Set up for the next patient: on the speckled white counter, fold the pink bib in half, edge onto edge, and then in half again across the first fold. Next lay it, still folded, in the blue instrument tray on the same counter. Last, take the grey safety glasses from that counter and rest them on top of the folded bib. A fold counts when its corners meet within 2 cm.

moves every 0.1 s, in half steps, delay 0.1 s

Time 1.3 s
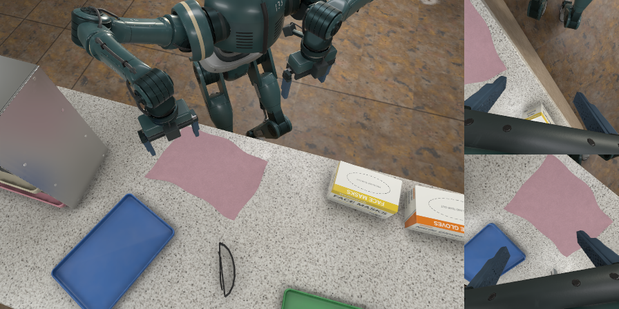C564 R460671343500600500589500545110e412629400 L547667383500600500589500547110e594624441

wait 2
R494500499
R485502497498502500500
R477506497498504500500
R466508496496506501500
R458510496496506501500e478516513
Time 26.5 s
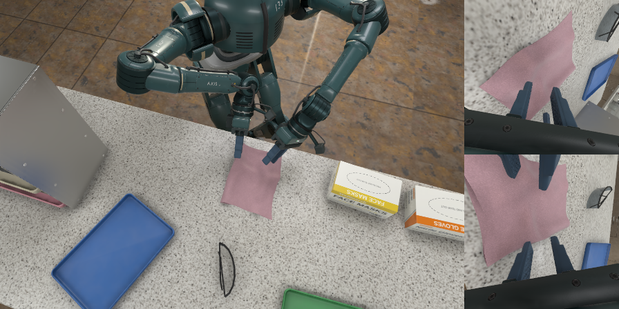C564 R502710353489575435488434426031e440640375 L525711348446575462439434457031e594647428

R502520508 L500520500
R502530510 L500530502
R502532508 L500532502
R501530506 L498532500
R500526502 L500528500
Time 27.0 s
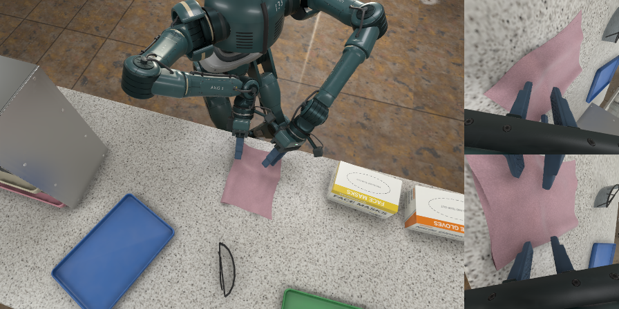C564 R502716355489575435488434426031e442642373 L525717348446575462439434457031e594649427

R500524502 L500524500
R502520500 L500518500
R500512500 L500514502
hold
hold
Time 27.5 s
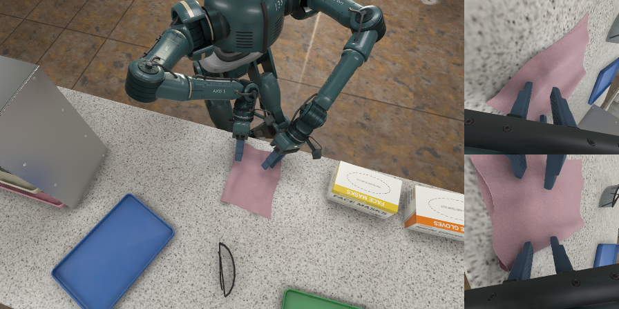C564 R502720355489575434488433426030e444644372 L525720348446574461439433457030e594652427

R506508509 L505512511
R513508520 L511508522
R518508531 L520508532
R521508538 L526508539
R524508542 L528508543
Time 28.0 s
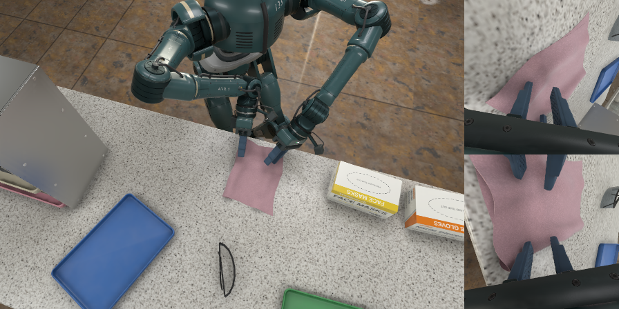C564 R505720360490575434488433427030e448644371 L528720352446574461439433457030e597650429

R524508540 L527508543
R520506534 L523508536
R517502529 L517504529
R511484520 L511486522
R507466519500500500511 L509470521502500500510
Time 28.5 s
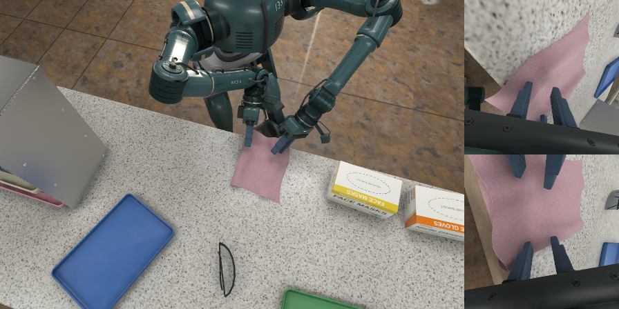C564 R510719369489575435488434426031e459643370 L533720361446575462439434457031e604645435

R512466540492500502500 L512470542496500507500
R520482569484500504520e600478514 L520484569491500514517
R527498580478498503500e639472531 L527500580488500517500
R523510571476500504515e652470553 L523512573486500520515
R508534543473502506500e651486565 L518534541485500524500
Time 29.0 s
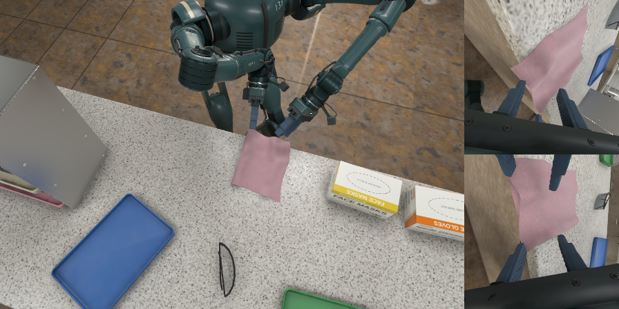C564 R515714384489566426490425435057e477637374 L538716376439566456446425462056e614640446

R502554516470502505509e635520559 L514552507484502526509
R499552502476500504500 L512552491487502522500
R498538500484498502500 L510538491489500515500
R499518502490498502500 L505518497
hold
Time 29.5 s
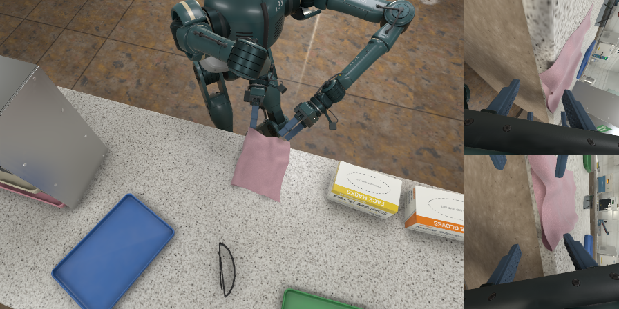C564 R515725388487549414492413451070e507642387 L541726378429549450460413472069e629667454

hold
hold
hold
R495500487502500500503 L495500489500500502503
R492500473500500500506 L490500476500500500506
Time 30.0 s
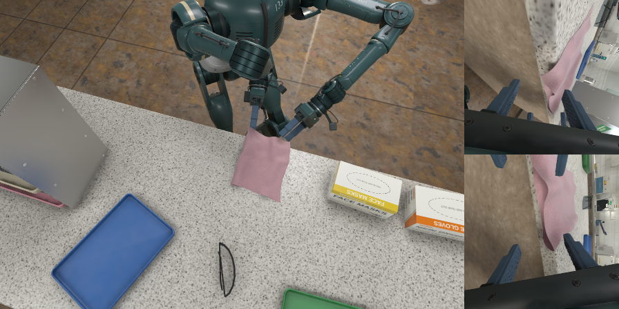C564 R515725388487548413493412453070e509643387 L542727378428548449461412472069e629669455

R487498462 L487500464
R486498458 L488496460
R487498462 L490496465
R491498469502500500489 L491496471500500502489
R496496482 L494498485
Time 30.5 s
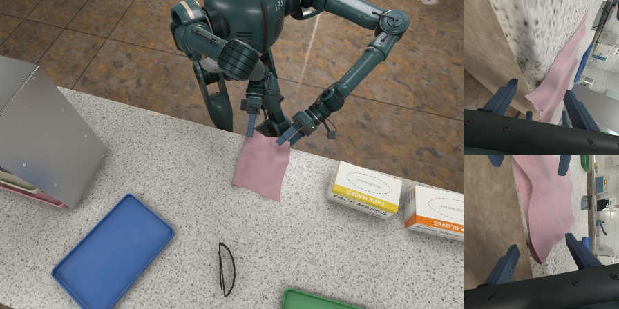C564 R512725379486548413493412453076e502640384 L539726370428548450461412472075e625672449

R499494496500500500479 L499496496500498500478
R500494502 L498488499
R499494504500500500483 L495482497496500501482
R499494504 L495484497
R501494504500502500483 L495482495494500501481
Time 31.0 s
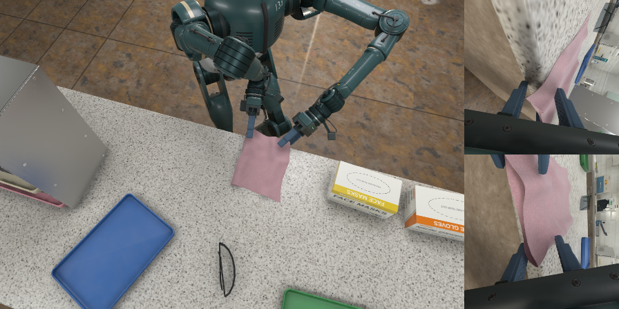C564 R512723377486548414493412452040e499637383 L539726370429550451461413470041e625671448

R500494502 L496482493
R500494502500500498483 L494478491494500501481
R499496502 L494478491
R500494500498500500491 L493474489492500502481
R499494502500500500493 L493476489
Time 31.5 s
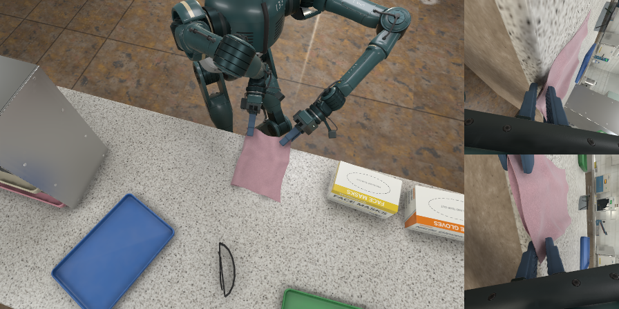C564 R512722378486548414492412452013e499636384 L540726371429550451460414469012e625669449

R499496502500500500494 L493476487
R498498500500500500494 L494494491
R502498500500500500495
L500496502
hold
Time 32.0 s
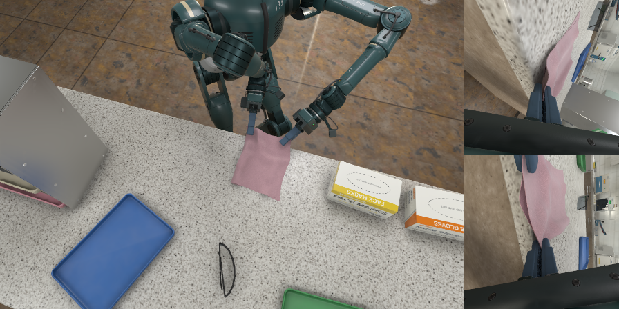C564 R512721378486548413492412453003e499635384 L539722369428548449461412472002e625668449

hold
hold
hold
hold
R499488496504500499500 L499488496503500497500
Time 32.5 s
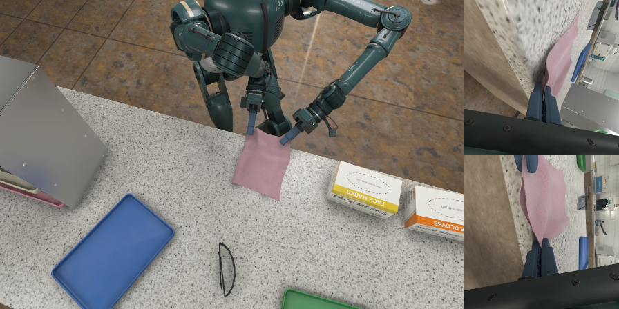C564 R512721378486548413492412453003e499635384 L539722370428548449461412472002e625668449

R498472492508500500500 L498472492505500495500
R495452489514500499500 L495452489507500488500
R495434487518500496500 L495436487511500485500
R495422487518500496500 L495422487511500485500
R497416488516500498500 L496418491509500486500
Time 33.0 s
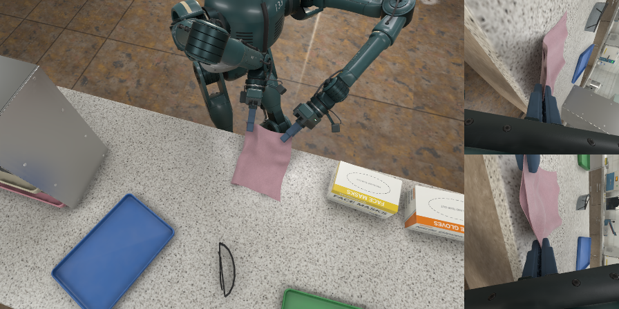C564 R511711376487556418491417444003e484625384 L538712367432556452455417468002e621655446

R498412490514500499500 L498412492509500486500
R498414492514500497500 L499414494509500488500
R498414492514500497500 L499414494507500488500
R498414492514500499500 L497414495507500488500
R499416494514500499500 L497414495509500488500
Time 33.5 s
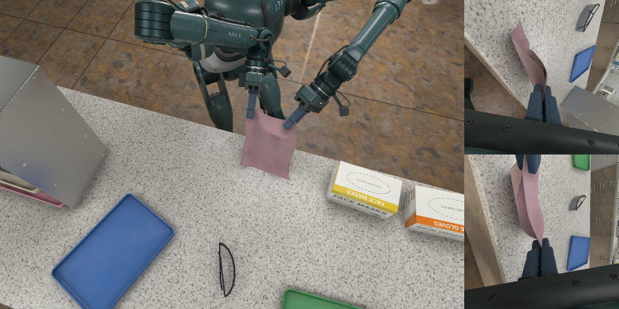C564 R511686373489569428489427432003e456615388 L537687365440568458444427461002e614636448

R499420494512500499500 L497418495508500490500
R499440494510500498500e467494518 L499440496506500492500
R499460496506502499500 L500460498504500493500
R500482498 L500482498
R500494498500500500500 L500494498
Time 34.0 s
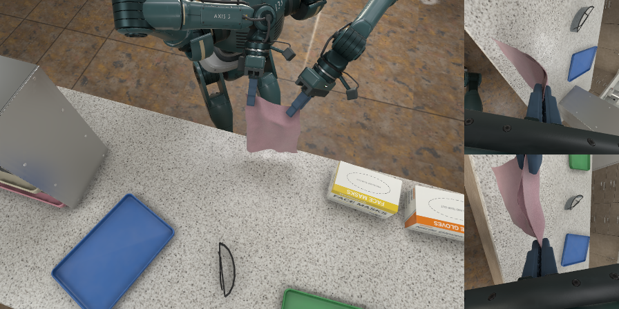C564 R510669372490575435488434426003e444613393 L537670364446575462439434456002e607627448

hold
hold
hold
hold
hold
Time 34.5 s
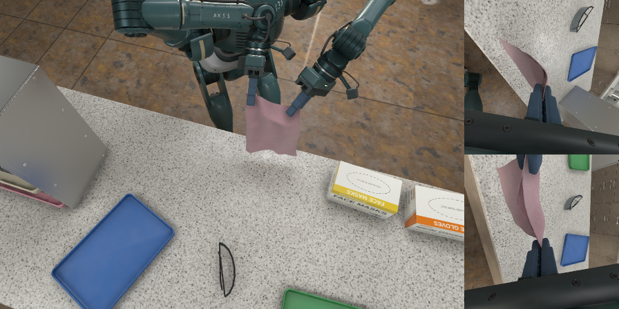C564 R510669372490575435488434426003e444613393 L537670364446575462439434456002e606626448

hold
hold
hold
hold
hold
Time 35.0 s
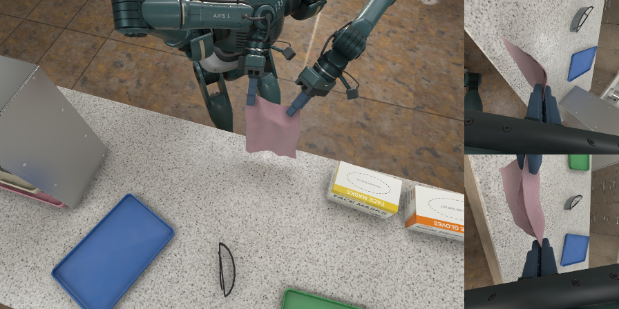C564 R510669372490575435488434426003e444613393 L537670364446575462439434456002e606626448

hold
hold
hold
R499516496 L499514496
R498534492 L498530490
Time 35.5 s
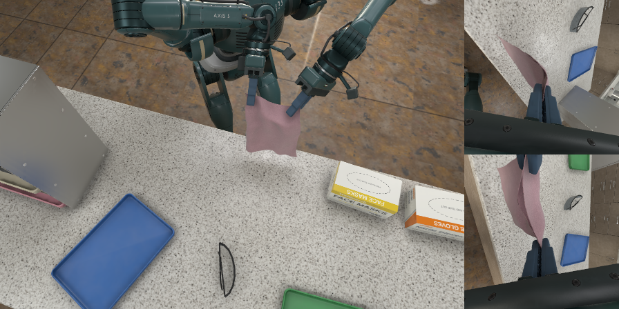C564 R510669372490575435488434426003e444613393 L537670364446575462439434456002e606626448

R496552482 L494546483
R492560475 L492552475
R488560466 L489556463
R486558456e491528478 L487556454
R486556448 L484554448
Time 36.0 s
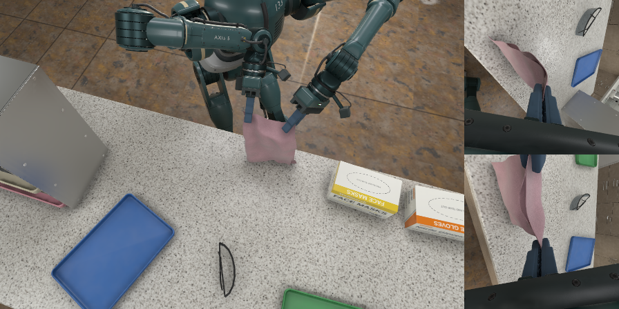C564 R508684365490575435488434426003e444619387 L535684357446575462439434456002e604632442

R485554446 L483552446
R483552446 L485554444
R483552446 L485554444
R483552446 L483552446
R486552448e484550475 L484550448
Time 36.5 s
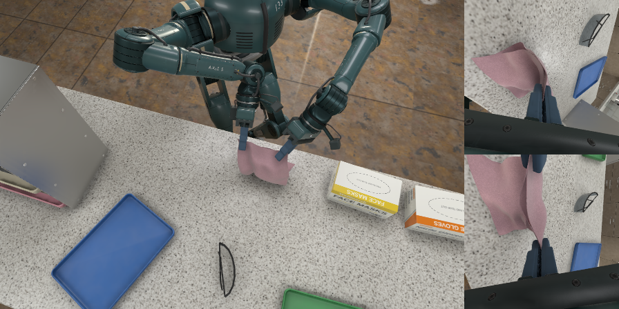C564 R504698351490575435488434426003e441628381 L531698342446576462438434456002e596644430

R488544458e484546477 L486542456
R490532467 L490530467
R494514485 L496514482
R499504496 L499504496498500500500
hold
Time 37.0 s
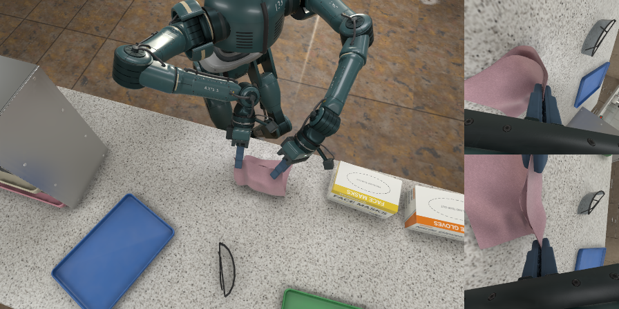C564 R502707342490575435488434426003e438637377 L528707334446575462438434456002e587655423

L500500500
hold
hold
hold
R497494495 L497494495
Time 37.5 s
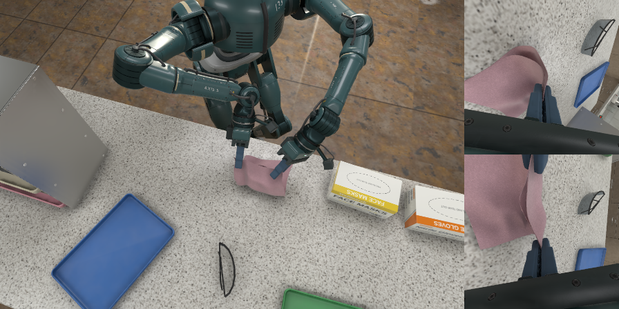C564 R502707342490575435488434426003e438637377 L528707334446575462439434457002e587655423

R493486489 L493486487
R492482485 L490482482
R492480485 L491480479
R492478483 L491478478
R492478481 L489478478
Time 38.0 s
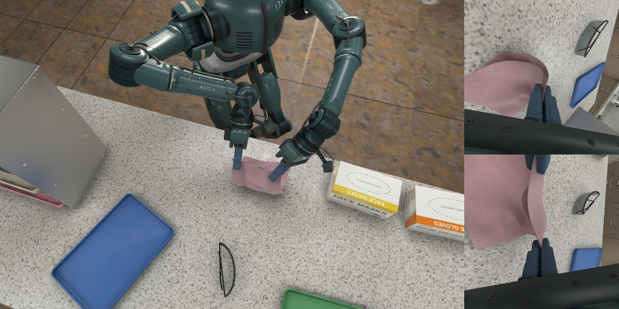C564 R500703339490575435488434426003e436636378 L526702329446575462439434457002e582656421

R492480483 L489480480
R493484489 L492484485
R496490493 L496490491
hold
hold
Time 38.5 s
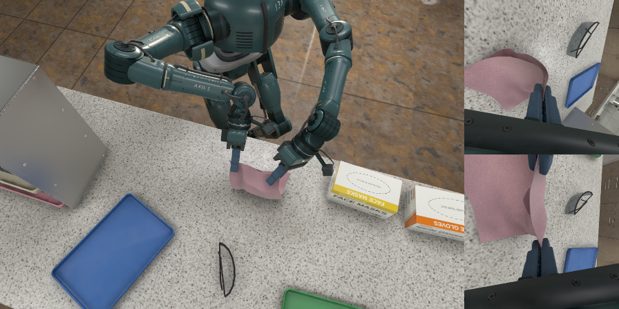C564 R499699336490575435488434426003e433636379 L524698326446575462439434457002e572657419

hold
R502488510 L505488511
R507470521 L507472523
R512448534 L515450538
R514432544 L518438549
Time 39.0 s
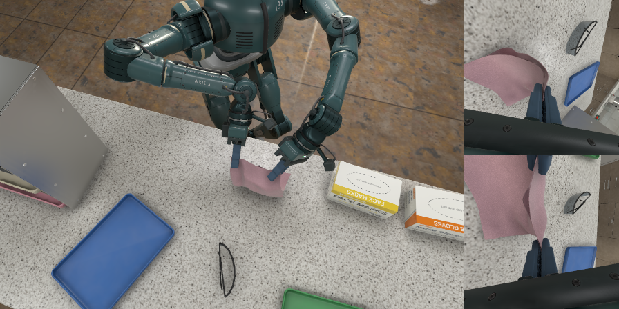C564 R500694339490575435488434426003e433635380 L525695329446575462439434457002e577654421

R518426549 L519430553
R518426551e512458526 L520430557
R519434553e517456527 L520436561
R522440560 L524444566
R524458566 L527460570
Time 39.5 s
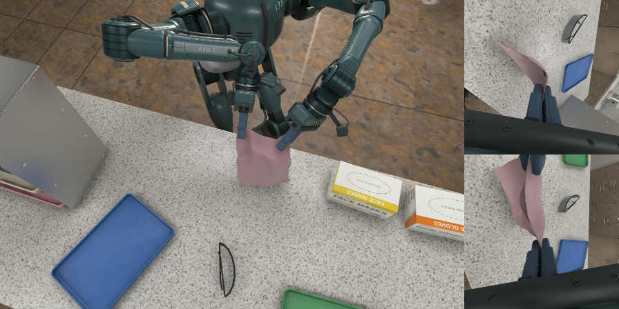C564 R504676353490575435488434426003e435625386 L530676344446575461439434457002e592638431

R525476572 L528478574
R526492574 L528494576502500500500
R526500574 L528504576
R526506576e548466520 L528506578e547478561
R528508576e553466523 L528508578e543480562
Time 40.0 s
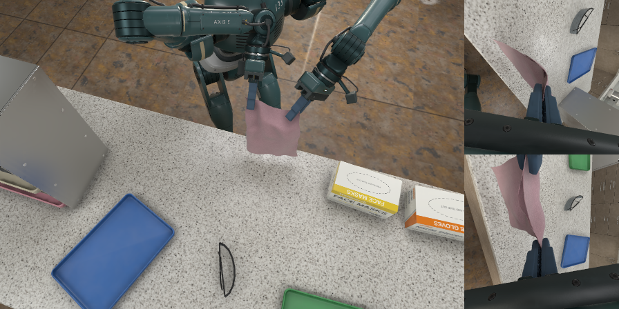C564 R511671372490575435488434426003e444616390 L537673364446575461439434457002e607629446

R528508578e555468524 L528508578
R526508574 L528508574
R520506559 L522506559
R514504544 L516506543
R507502523 L507504523
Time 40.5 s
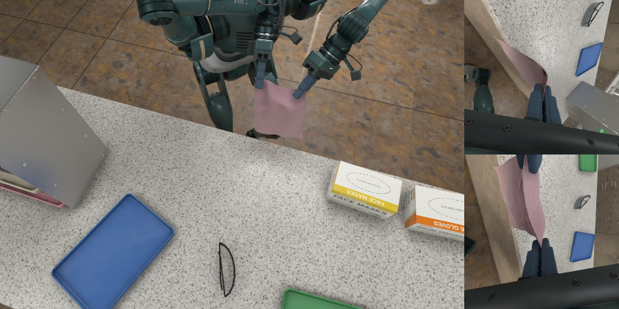C564 R517673391490575435488434426003e458608396 L544674383446575461439434457002e617626463

hold
hold
hold
hold
hold
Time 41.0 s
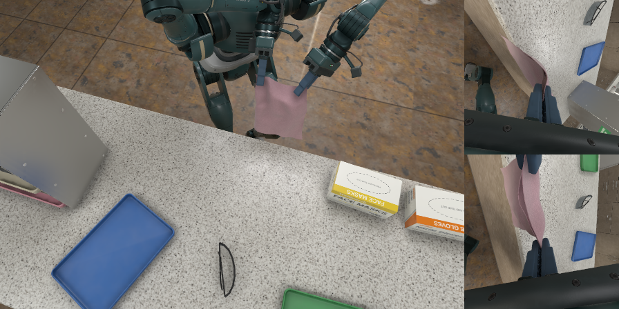C564 R518673393490575435488434426003e460607398 L544675384446575462439434457002e619626465

hold
hold
hold
hold
hold
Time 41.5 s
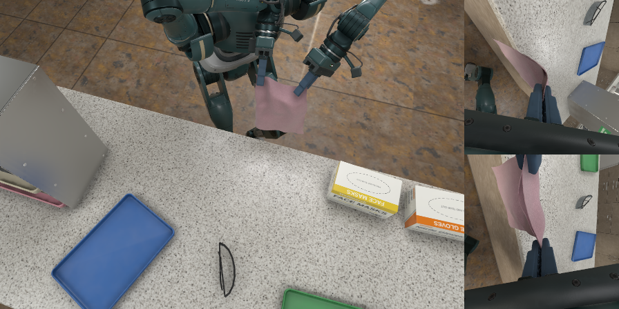C564 R518673393490575435488434426003e460607397 L544675384446575462439434457002e619626465

hold
hold
hold
hold
hold
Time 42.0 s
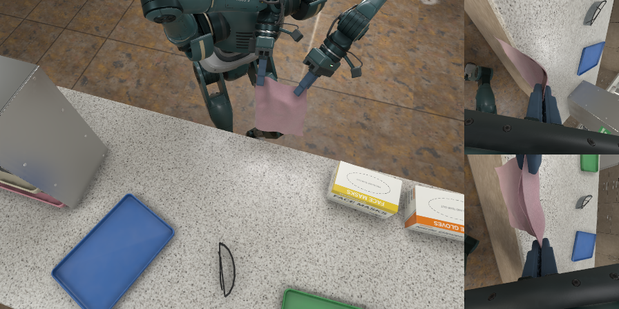C564 R518673393490575435488434426003e460607397 L544675384446575462439434457002e619626465

hold
hold
hold
hold
hold
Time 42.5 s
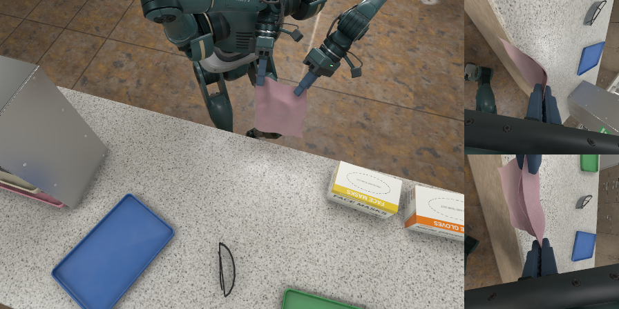C564 R518673393490575435488434426003e460607397 L544675384446575462439434457002e619626465

hold
hold
hold
R500516500 L500514498
R500534500 L500532498
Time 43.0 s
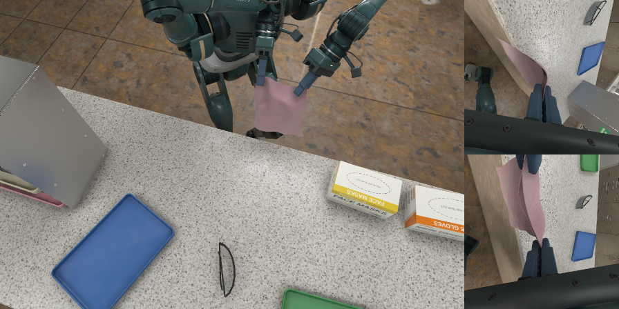C564 R518673393490575435488434426003e460607397 L544675384446575462439434457002e619626465

R498552500e525506492 L499550496
R498564499e531508491 L497560495
R497570495e533514484 L496564491
R492566485e528520479 L494560483
R489548470e502520475 L488544468
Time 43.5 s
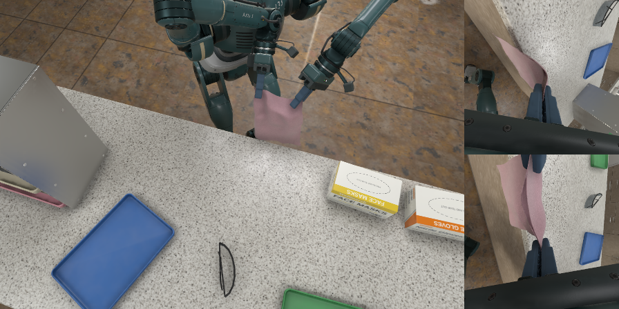C564 R517689392490575435488434426003e467610395 L544690382446575462439434457002e619629461

R484530457e478520474 L483526453
R479516447e460520477 L480514443
R480506443e452518480 L480506441
R480502443e453518482 L480502443
R480502443e453518484 L480502443
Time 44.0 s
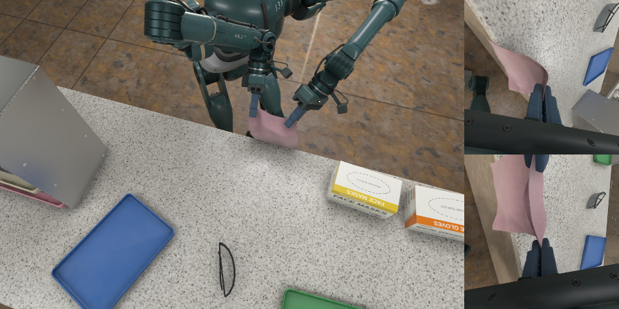C564 R513695379490575435488434426003e461615388 L539695369446575462439434457002e613634449

R480504441e454520486 L478502441
R480504441e456520490 L478504441
R480502443 L480504441
R480502443 L480502441
R482504443 L480502443
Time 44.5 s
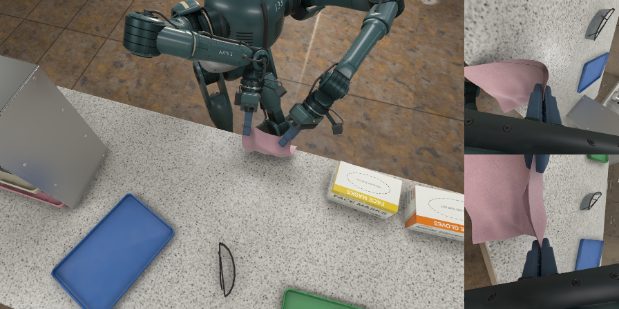C564 R508696363490575435488434426003e449620385 L534696353446575462439434456002e604640437

R482504443e459540481 L480504443
R480508443e461544481 L480508443
R482518449500500500500e472534486 L482516449
R487530464e486534483 L487530464
R493540477e493542477 L493540477
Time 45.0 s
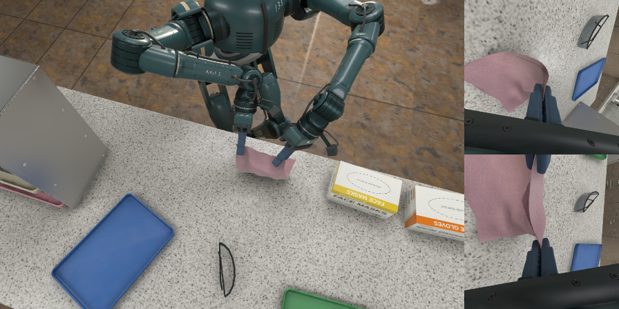C564 R503699349490575435488434426003e439629381 L529698340446575462439434456002e592648427

R497542486e497534480 L496542484
R498534490 L497534488
R499518496 L499520494
R500506498
hold
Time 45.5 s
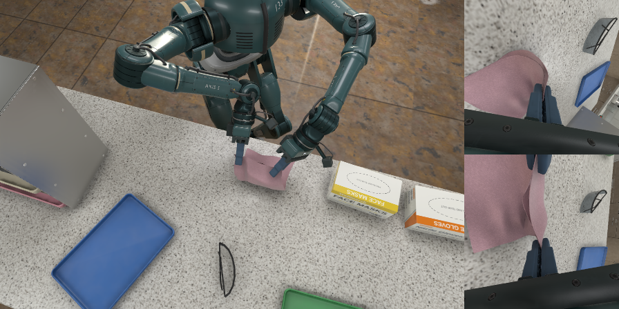C564 R502708345490575435488434426003e439636377 L528707335446575462439434456002e589655424

hold
hold
R507500513500502500500 L507504511500502500500
R514504523500504500500 L513508520500506500500
R522506534500506500500 L521510528500508500500
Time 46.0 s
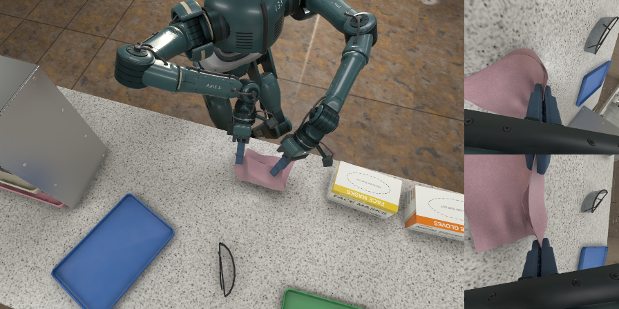C564 R502708346489575435487434426003e440636376 L528708336446575462438434457002e590655424

R526508539500508500500 L524514531500508500500
R528512543500510500500 L526516533500508500500
R526518541500510500500 L524520531502508500500
R522520534 L521522528502508500500
R519520530500506500500 L518524525500508500500
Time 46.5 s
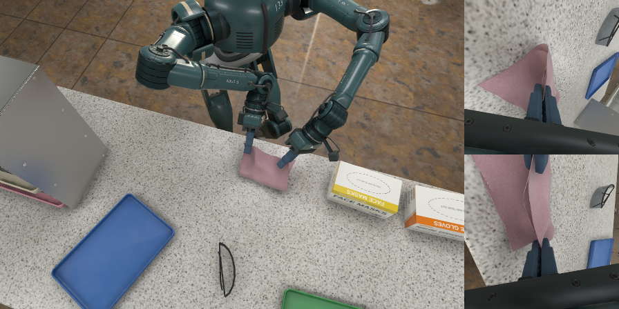C564 R510711357484575436481434427003e453635374 L535712345443575467435434462002e599655428

R519522528502506500500 L518524523500506500500
R519524526502506500500 L517524521500504500500
R513522522500504500500 L512524518500504500500
R510520518 L509520514500504500500
R507512511500502500500 L506510507
